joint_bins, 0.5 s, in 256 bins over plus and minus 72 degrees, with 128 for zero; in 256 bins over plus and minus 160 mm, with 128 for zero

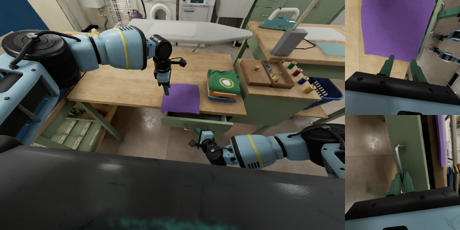R joints 88 33 -125 110 -20 -66 34, 462 -109 722, 80 26 -55, 57 0 82, 10. L joints 117 15 -106 67 102 -72 -40, 598 75 898, 0 -11 -99, -100 0 0, 44. Torso joints 431. Base. Head 6 57. Camera 170 7 1327, 54 5 -84, 10 -100 0

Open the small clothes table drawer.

116 133 131 141 119 115 122 0 128 128 128 128 128 128 128 103 128 128 128 128 128 128
